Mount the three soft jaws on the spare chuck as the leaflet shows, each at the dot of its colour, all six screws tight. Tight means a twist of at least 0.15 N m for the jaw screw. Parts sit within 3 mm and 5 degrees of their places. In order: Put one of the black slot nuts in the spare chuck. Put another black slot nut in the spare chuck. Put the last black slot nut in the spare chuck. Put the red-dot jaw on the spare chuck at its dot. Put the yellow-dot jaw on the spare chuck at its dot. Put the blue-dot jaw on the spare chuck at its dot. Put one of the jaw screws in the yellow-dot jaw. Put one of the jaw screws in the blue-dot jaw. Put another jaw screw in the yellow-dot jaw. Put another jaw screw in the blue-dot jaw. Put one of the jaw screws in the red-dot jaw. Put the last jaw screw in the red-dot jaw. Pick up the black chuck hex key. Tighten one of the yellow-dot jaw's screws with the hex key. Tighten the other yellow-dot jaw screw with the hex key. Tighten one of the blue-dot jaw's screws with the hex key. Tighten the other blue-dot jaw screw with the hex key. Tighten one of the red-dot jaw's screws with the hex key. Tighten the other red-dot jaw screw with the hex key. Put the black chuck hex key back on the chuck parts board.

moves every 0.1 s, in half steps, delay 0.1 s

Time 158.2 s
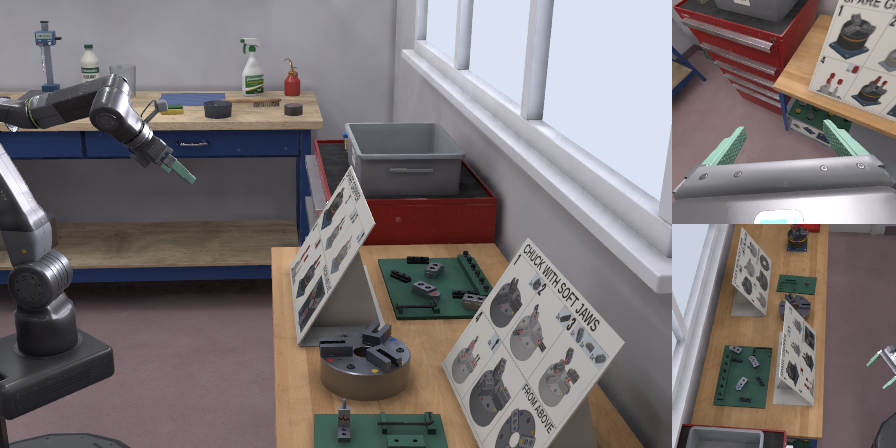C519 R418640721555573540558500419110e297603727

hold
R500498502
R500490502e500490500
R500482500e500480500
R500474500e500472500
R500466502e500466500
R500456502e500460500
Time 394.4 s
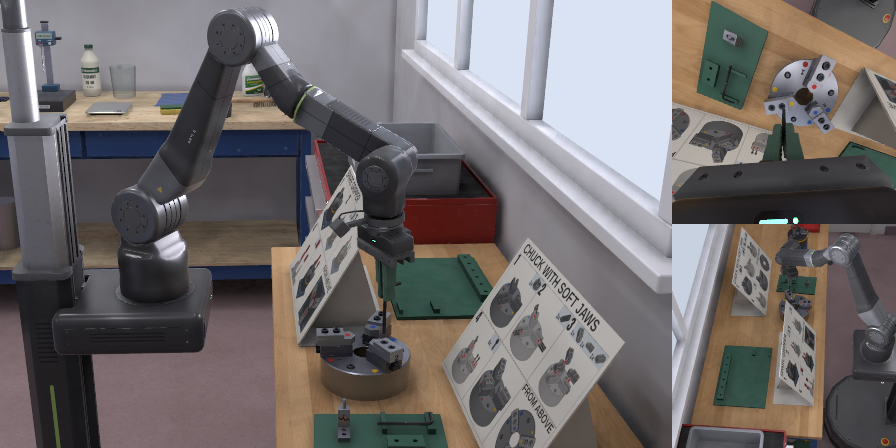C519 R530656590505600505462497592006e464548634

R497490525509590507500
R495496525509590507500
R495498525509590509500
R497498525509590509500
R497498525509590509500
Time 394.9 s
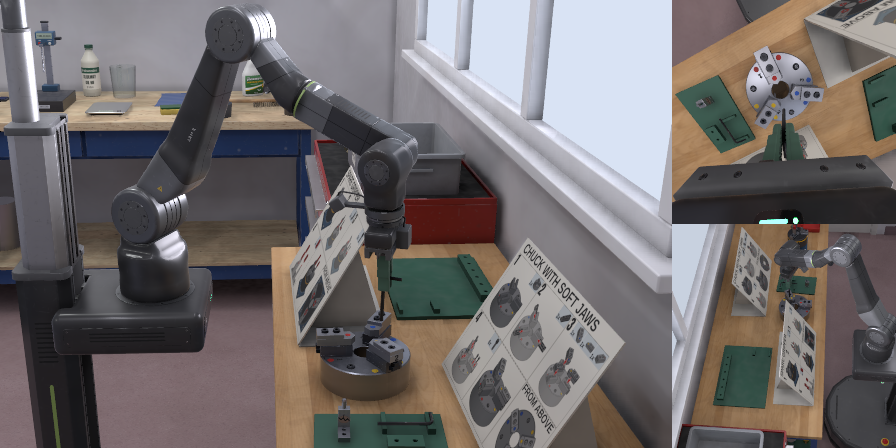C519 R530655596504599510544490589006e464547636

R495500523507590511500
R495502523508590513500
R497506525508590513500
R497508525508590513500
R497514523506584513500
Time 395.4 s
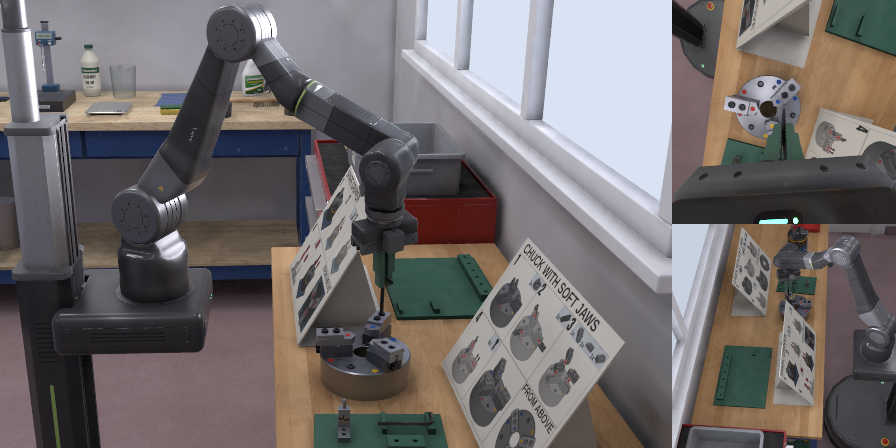C519 R530657602502599514597495525006e464547637

R498518518506570511500
R497512510503542506500
R497504504500516502500
hold
R498498500
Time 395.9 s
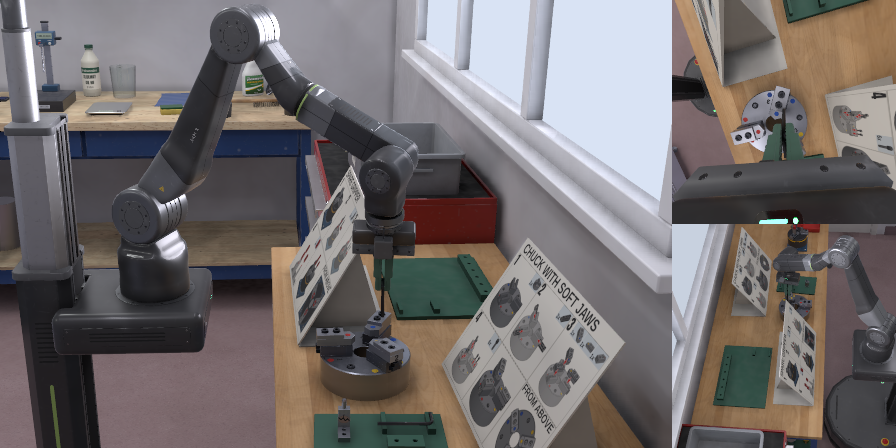C519 R530659605502599516600500491006e465548637

hold
hold
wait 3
R491498509
R486500518
R486502518
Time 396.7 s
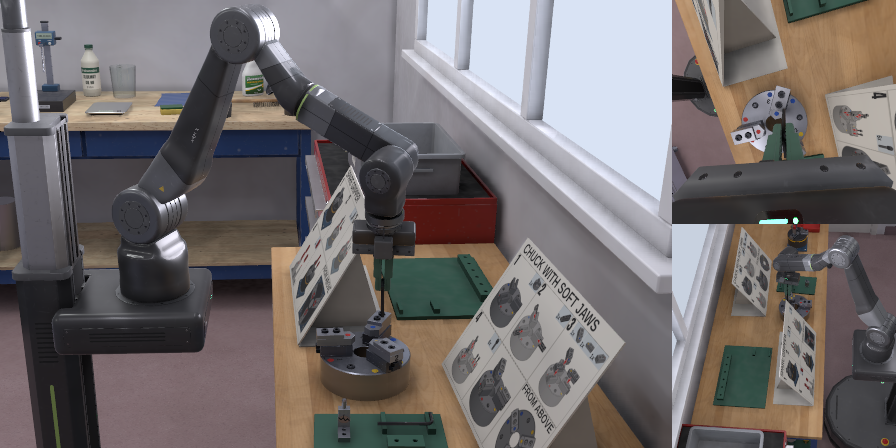C519 R529660605501599516600500491006e464547638

R490502513
R493504507
hold
R498502502
R498502502
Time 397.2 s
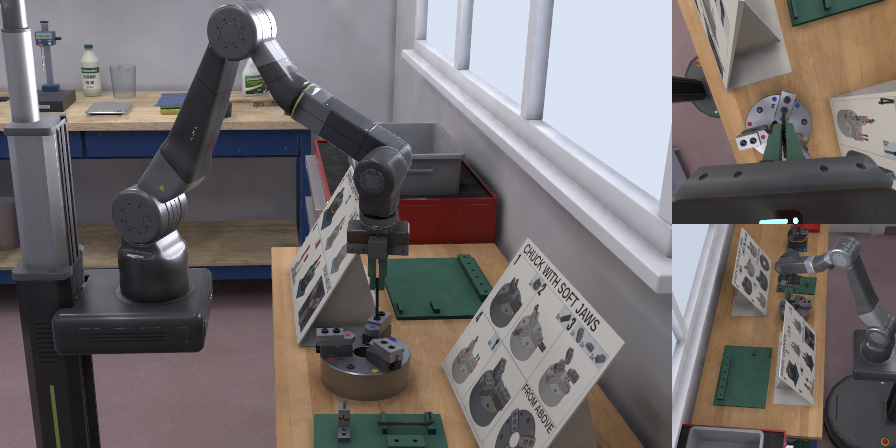C519 R527661608502599516600500491006e464547639

R498502500
R498502498
R498502496
R498502496498500500500
R498500500494494499500
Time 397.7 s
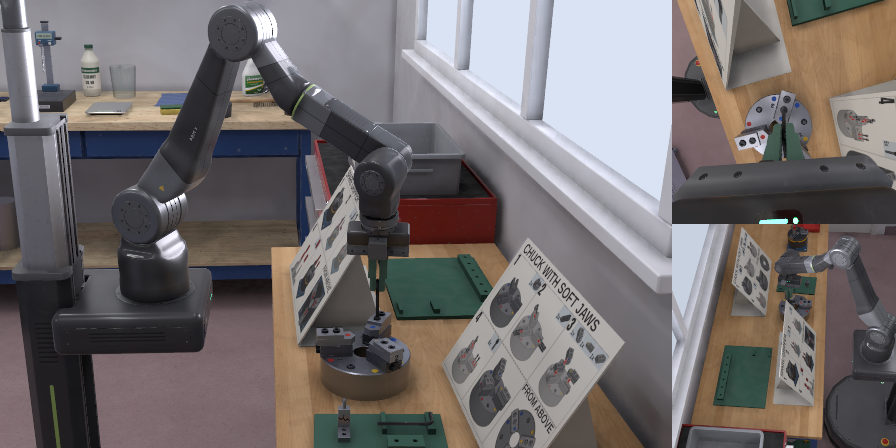C519 R527661607502599516600500491006e464547638

R501498504490492499500
R497498508486506502500
R495498511484516504500
R497496510484492500500
R499498510484470498500
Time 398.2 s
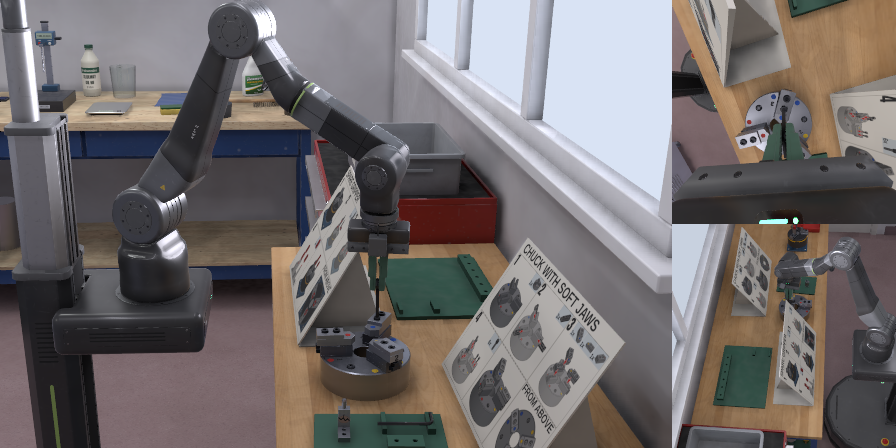C519 R528661609500600506599500489006e463546643

R499498508486504502500
R497498508490544503500
R497500506492526501500
R497500506492488499500
R499500504494480501500
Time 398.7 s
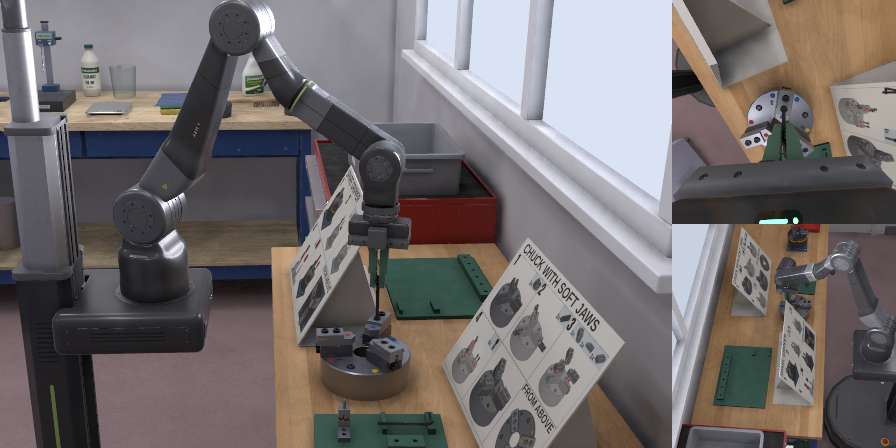C519 R528661610499600495599500484006e463545646

R499500504
hold
hold
hold
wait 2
R496500501
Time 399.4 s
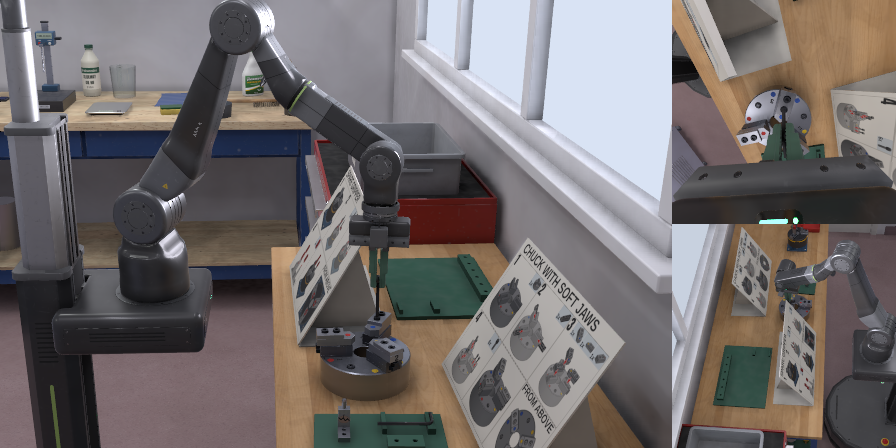C519 R528661611499600493600500491006e463545646

hold
hold
hold
R496498501500500500540
R496498501500500500540
R498498500500500500540
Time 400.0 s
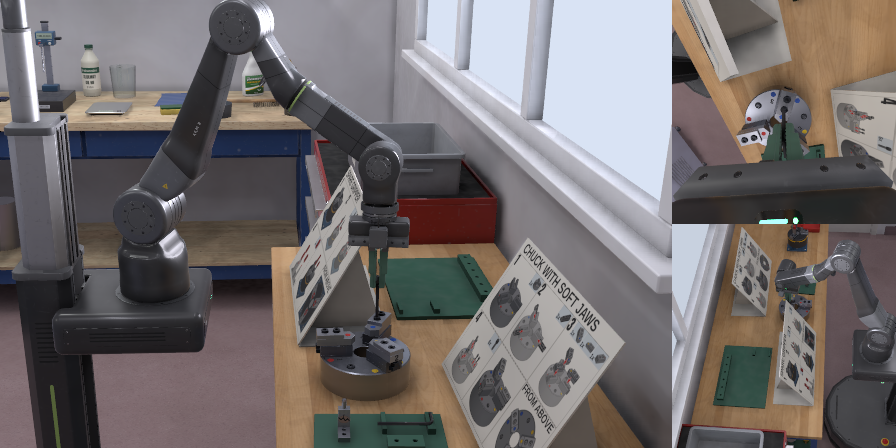C519 R528661611500600493600500490006e463545646

R498498500500500500540
R498498500500500500540
R498498500500500500537
hold
hold
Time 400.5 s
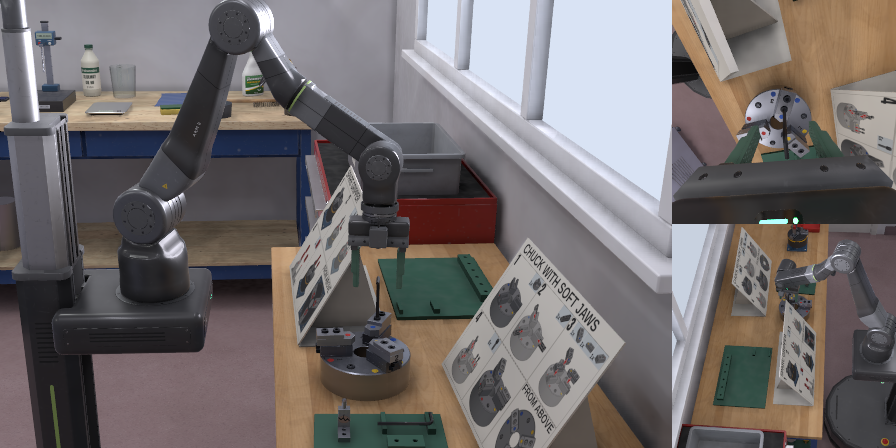C519 R528661611500600493600500490070e463545646

R489496493504500499500
R473490477512500498500
R462488471512500498500
R457492477
R454496490502490500500
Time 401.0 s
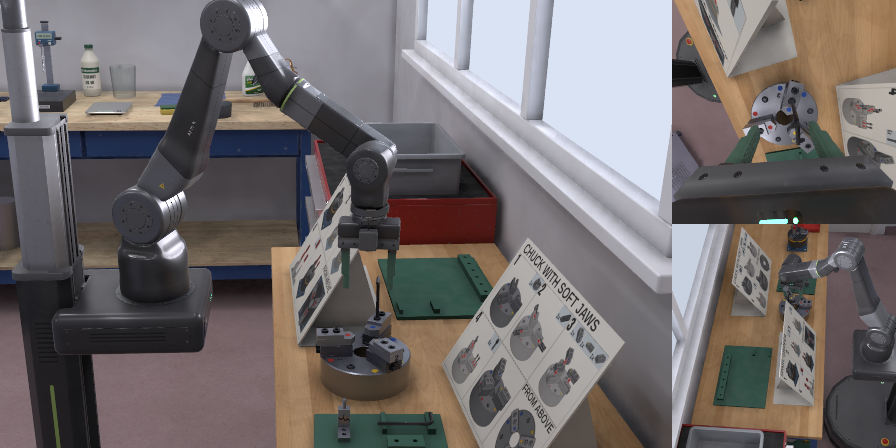C519 R521660606500600500600500491070e458543643

R447500499500476500500
R451500510500468500500
R461500527500464500500
R485500538498464500500
R510500543498464502500
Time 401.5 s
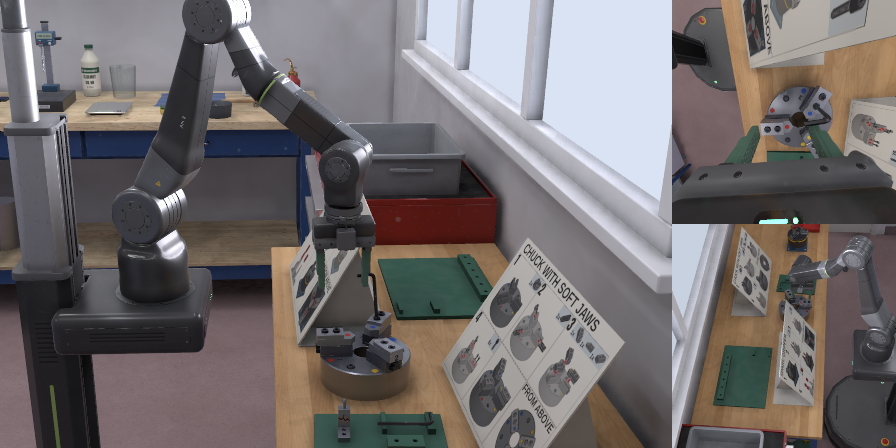C519 R511660610501600500598499519070e451540646

R530500532500464502500
R548500516500464500500
R556500495500464500500
R555500473500464500500
R540500452500464500500
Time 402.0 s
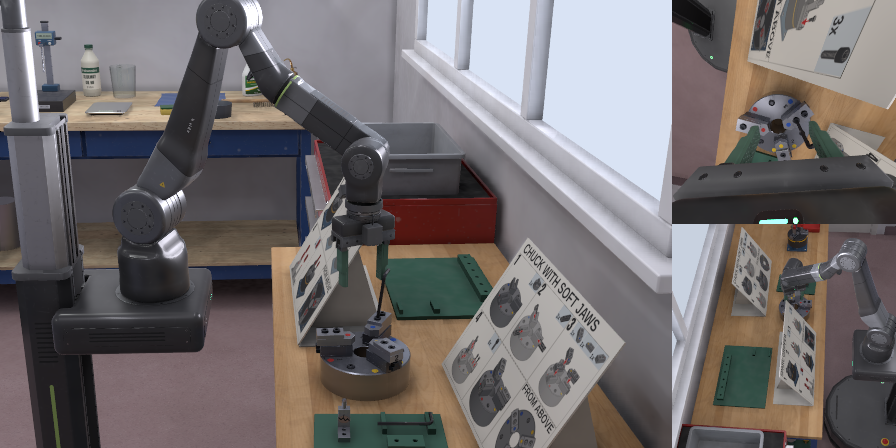C519 R522660613500600499588500548070e457542646

R523500441500464500500
R500500439500464498500
R479500446500464498500
R463498464500466500500
R456498486500466500500
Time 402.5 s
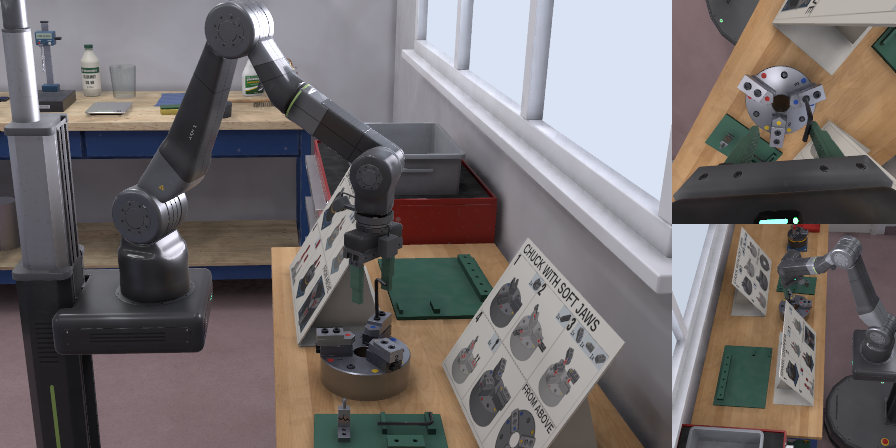C519 R522661597500600500564500577070e462545639

R459498509498464500500
R470500532498464500500
R490500546500464500500
R513500551500464500500
R536500544500464500500
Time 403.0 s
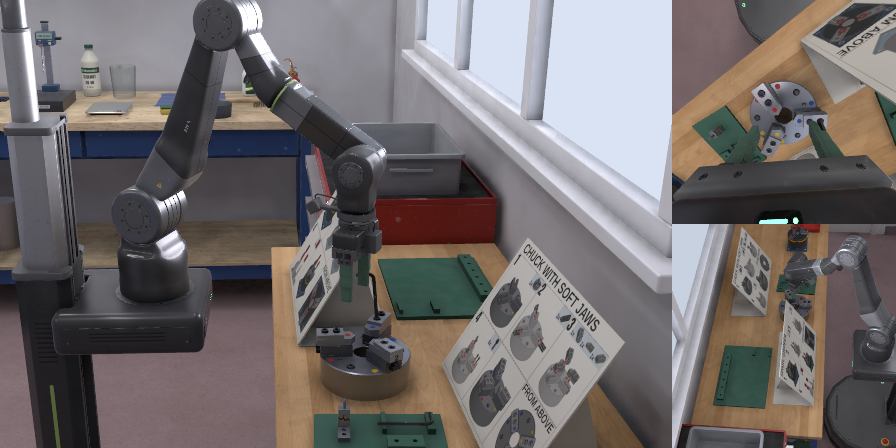C519 R518661605500600500535500594070e458543643

R554500529500464500500
R561500506500464500500
R560500484500464500500
R550500465500464500500
R532500453500464500500
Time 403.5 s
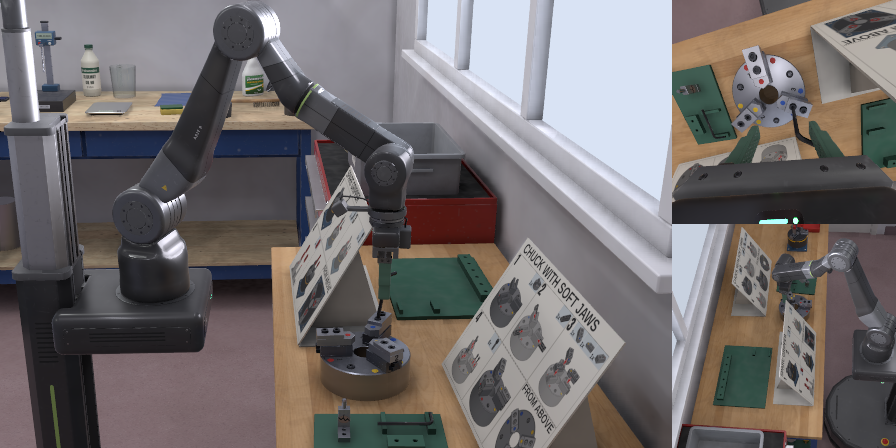C519 R532661606500600500505500600070e466547643

R508498451500464498500
R484498456500464498500
R468500472500464500500
R459500493500466500500
R460500519498466500500
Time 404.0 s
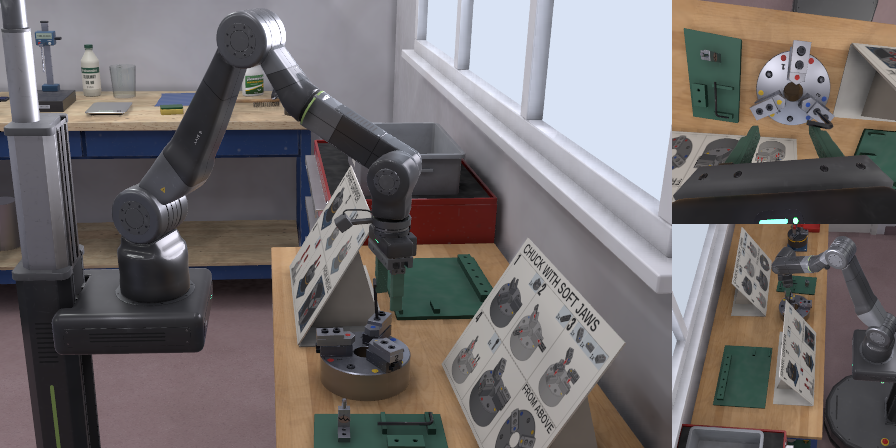C519 R530662595500600501468499595070e467549637

R469498540498464500500
R487500556500464500500
R508500561500464500500
R530500557500464500500
R548498542500464500500
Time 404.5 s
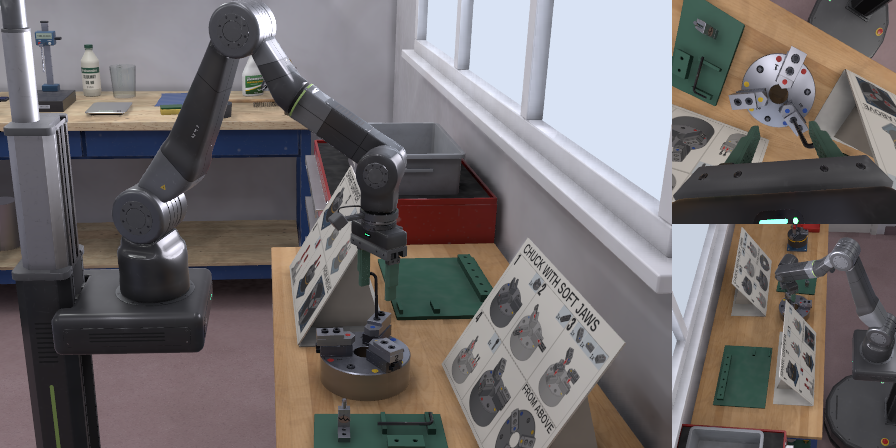C519 R529662609500600500438500578070e465546643

R557500521500464500500
R559500500500464500500
R548500480500464500500
R530498464500464498500
R505498459500464498500
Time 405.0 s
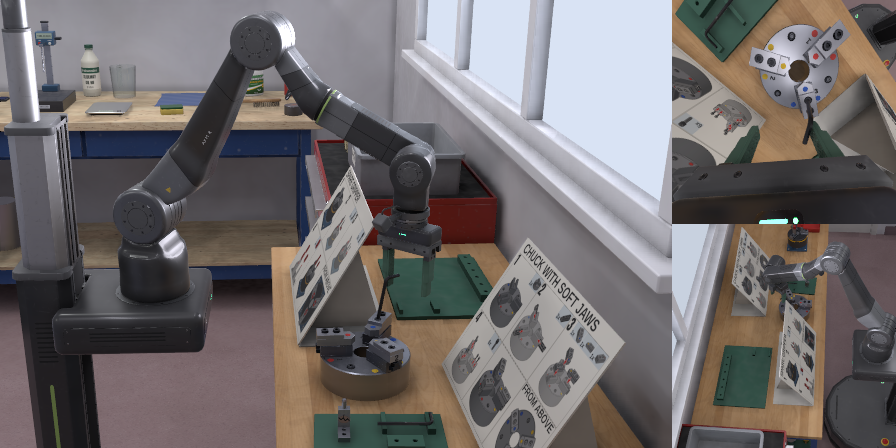C519 R542662608500600500417500556070e473551643

R481500462500464500500
R463500479500464500500
R451500498500464498500
R450498523500464500500
R457498544500466500500
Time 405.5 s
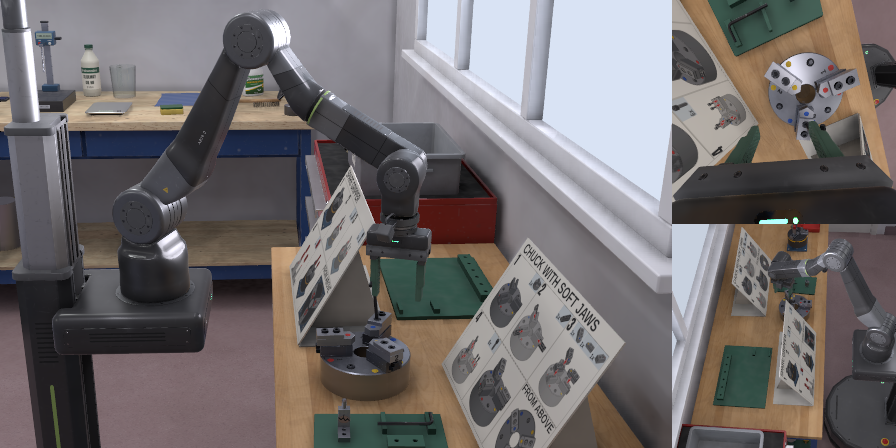C519 R535663603501600500403501525070e470550640

R473500556500472500500
R491500556
R508500545
R519498534
R519498524
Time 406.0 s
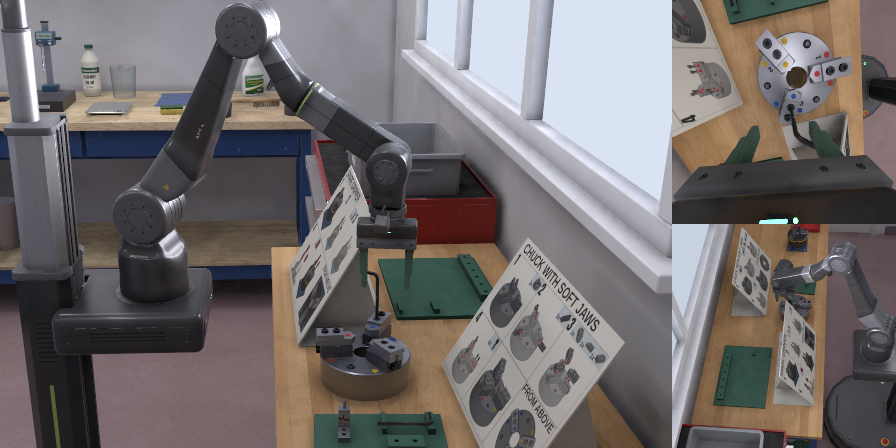C519 R532663615500600500400500509070e466547646

R516500512500500500500
R509500507
R504498503
R492498501
R479498497
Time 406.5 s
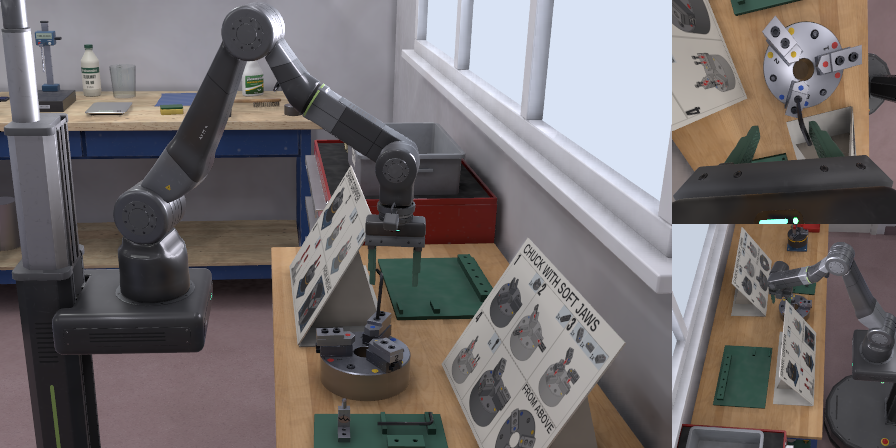C519 R535663618500600500400500509070e468548647

R466496488
R458496475
R465498476
R482498488
R496498499
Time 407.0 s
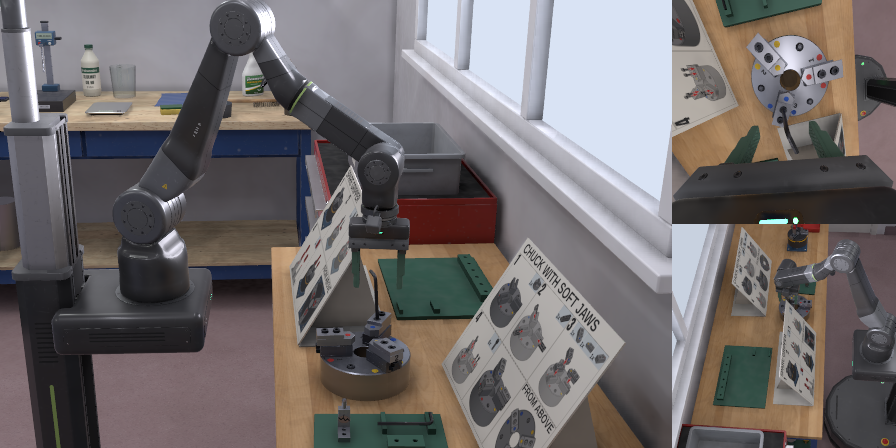C519 R528663613500600500400500509070e464545646

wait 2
R498498500500500500460
R498498500500500500460
R498498500500500500460
hold
R498500502500500500460
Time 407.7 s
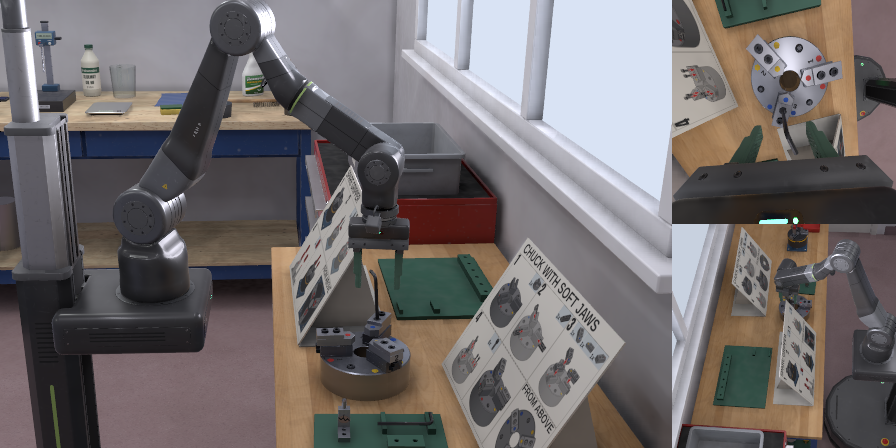C519 R528663613500600500400500509051e463545645

R498500502500500500460
hold
R496498501
hold
hold
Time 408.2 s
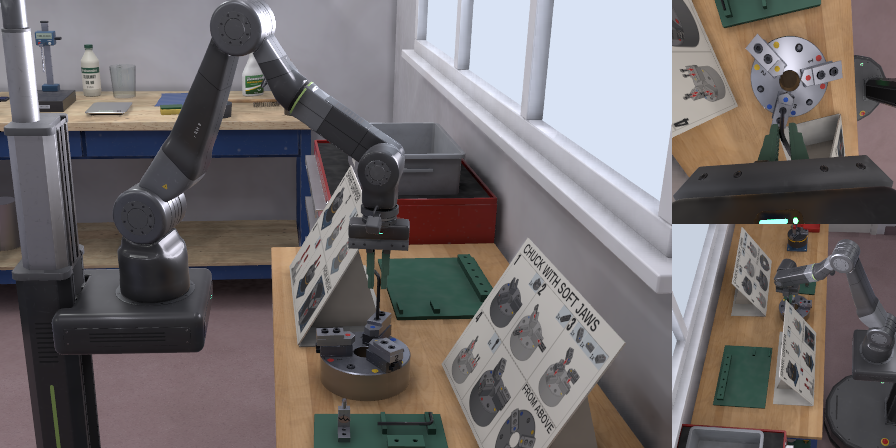C519 R528663613500600500400500509006e463545645

hold
hold
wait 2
R500498500500522500500
R502498500500562500500
R502498500500592500500
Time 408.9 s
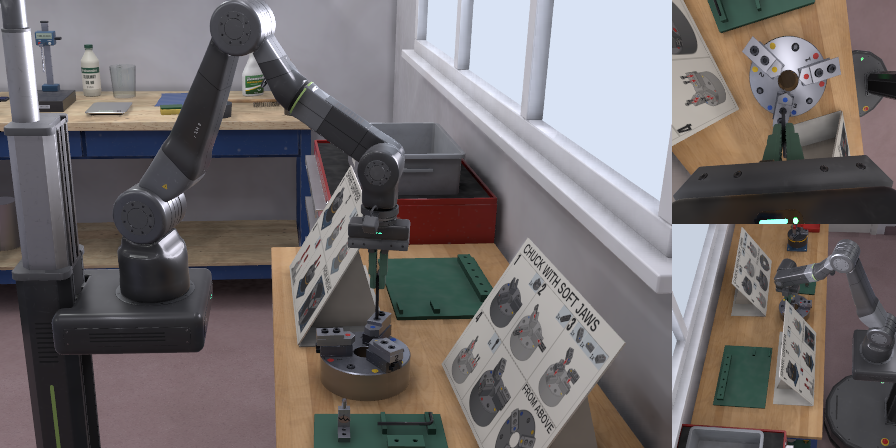C519 R528663613500600500405500530006e464545645

R502498498500600500500
R502498498500600500500
R501498496500602500500
R501498496500602500500
R499498494500600500500
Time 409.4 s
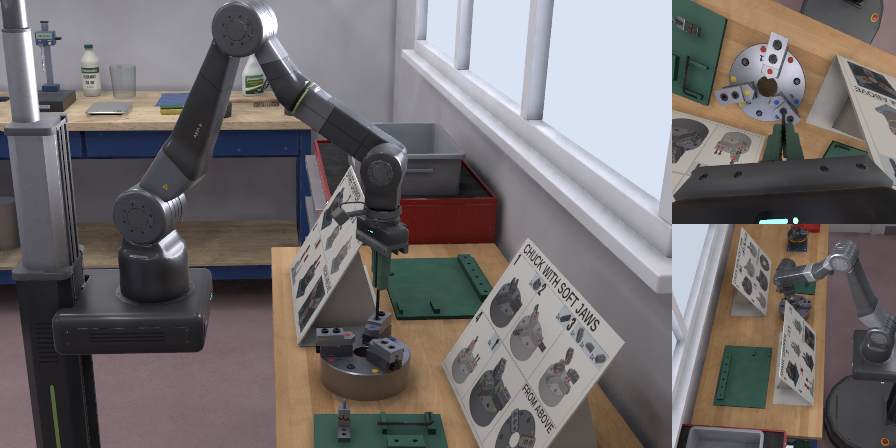C519 R529663612500600500469500595006e464546645

R497498494500600500500
R495498495500602500500
R495498495500602500500
R495498495500600500500
R494498497500600500500
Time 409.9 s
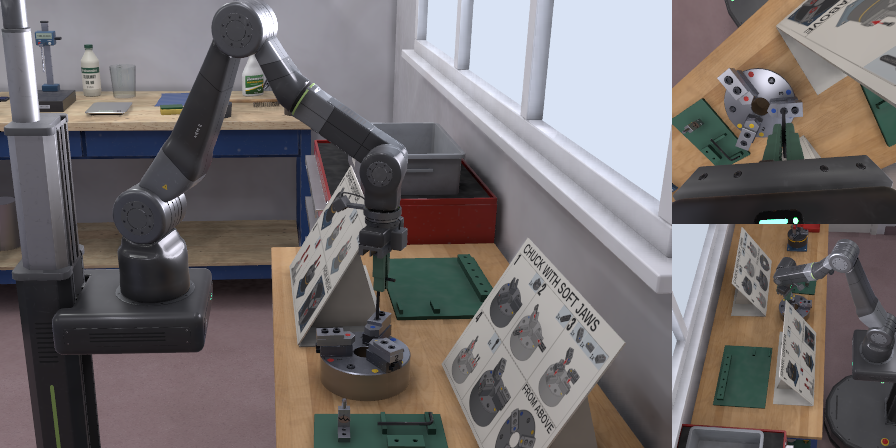C519 R529663611501600500551500586006e464546644

R494498497500600500500
R492498497500600502500
R492498497500602502500
R492498499500602500500
R490498499500600500500
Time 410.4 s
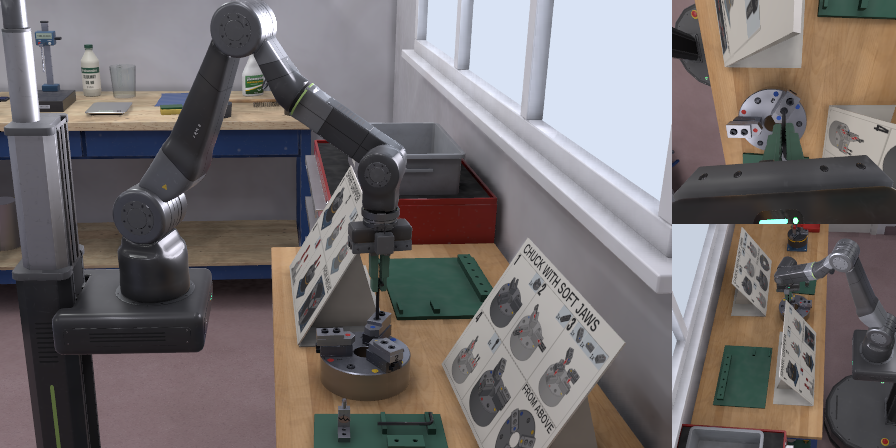C519 R528663610501600500600499500006e464546644

R492498501500590500500
R492498501500572502500
R494498501500554500500
R494498501500540500500
R496498501500526500500
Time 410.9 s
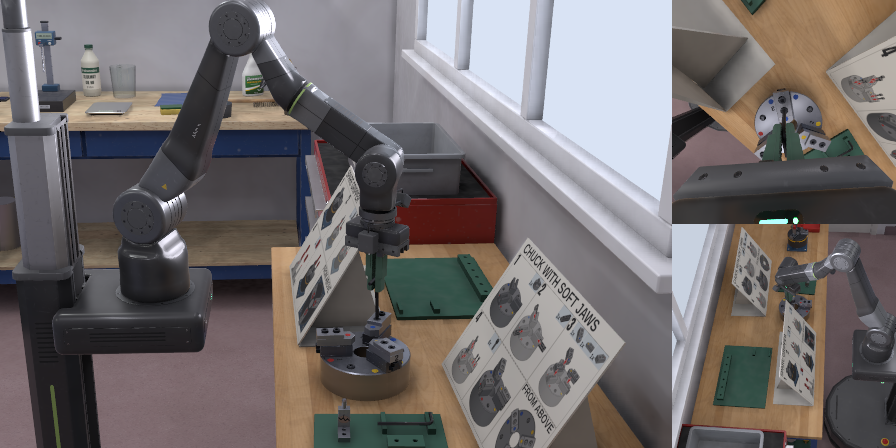C519 R527663610500600500582500443006e463545644

hold
hold
R498498500496474501500
R500498502494448501500
R501498504492460503500
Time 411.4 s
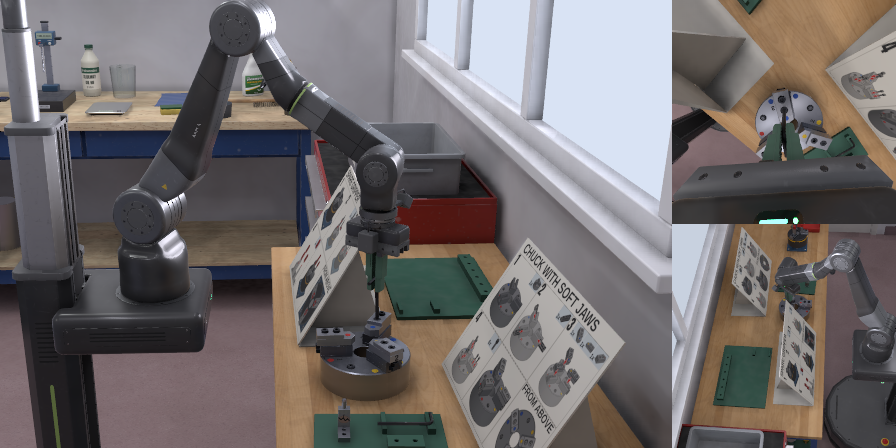C519 R527663610500600498589500455006e463545645

R501498506490484503500
R499496506
R499494504498500502500
R498488502
R498482502
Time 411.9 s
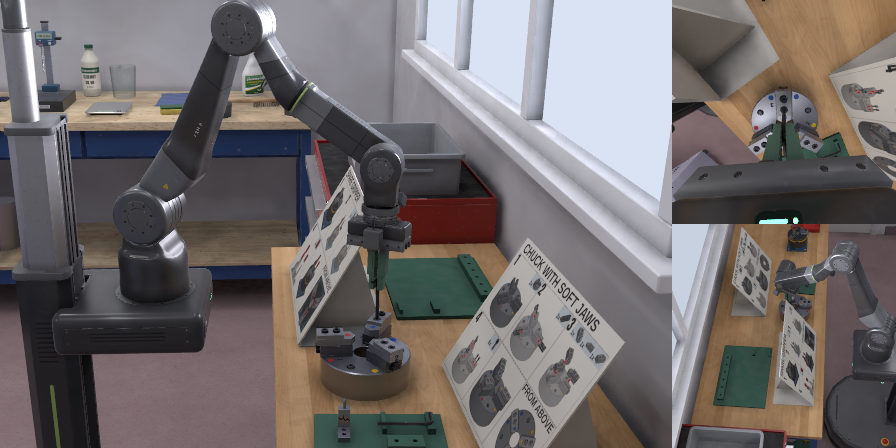C519 R527662611497600493592500461006e464545646

R496480502
R498480500502496500500
R500484500512474498500
R500490502524452499500
R498502502530440496500
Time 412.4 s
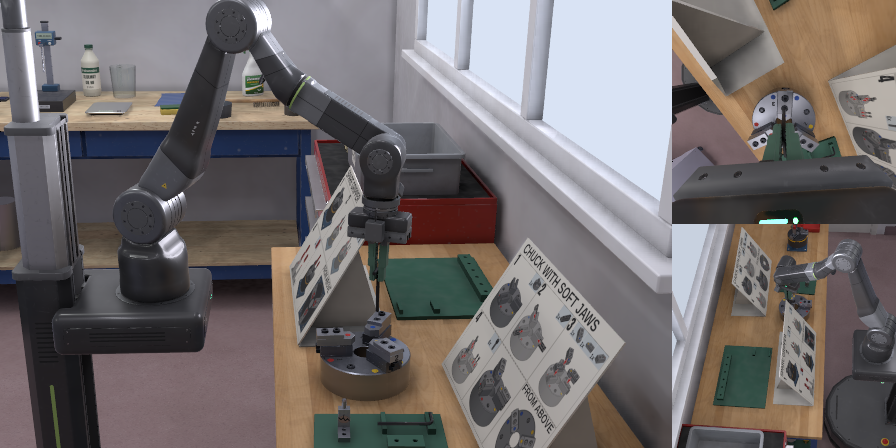C519 R527658611498600502598502479006e462544645

R498512502529442494500
R498510502518462496500
R498502500506486497500
hold
hold
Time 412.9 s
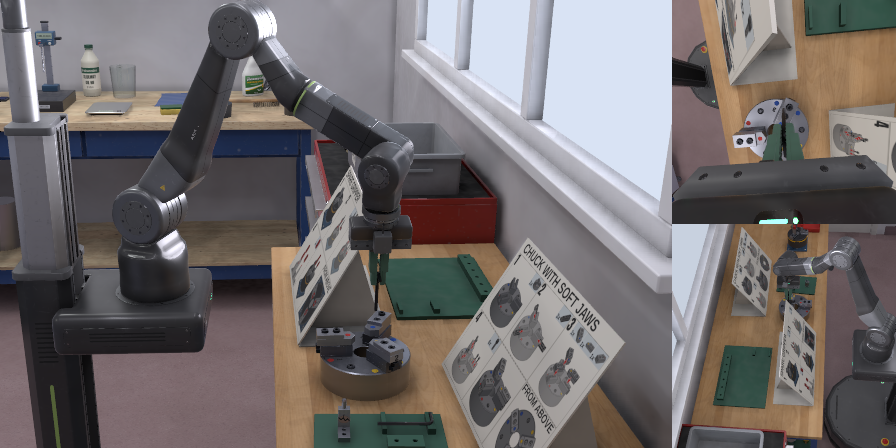C519 R528660611499599516600500508006e464546641

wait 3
R498498502
hold
hold
R504500503
R511500507
R511502509498500500500
R509502507
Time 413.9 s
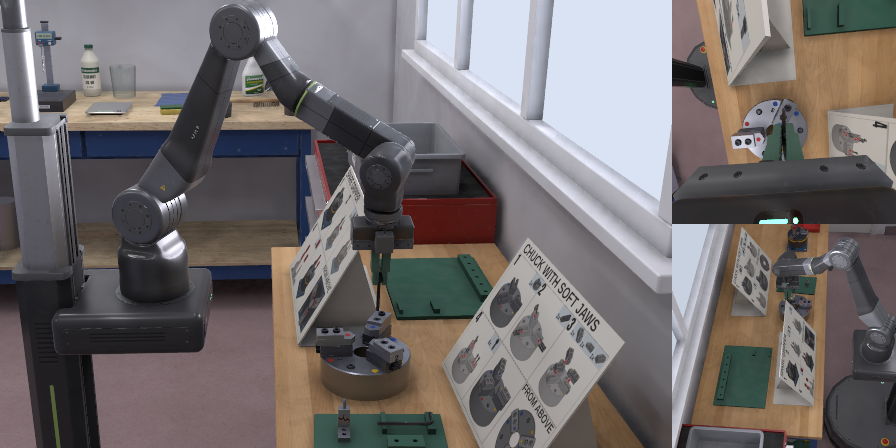C519 R529660612499599515600500508006e465547641

R504502503
R500502500
R496504501
hold
R498502500
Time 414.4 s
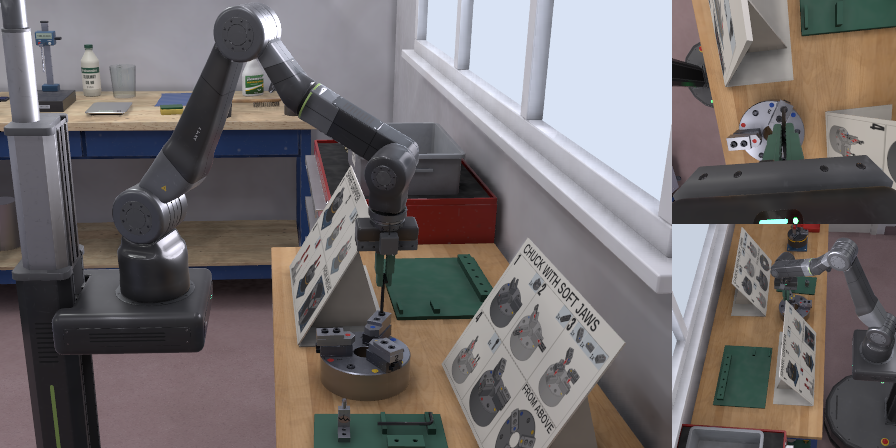C519 R530661612499599515600500508006e466547641

R498502498
hold
R498502498
R500502500496494501500
R501500504492492499500
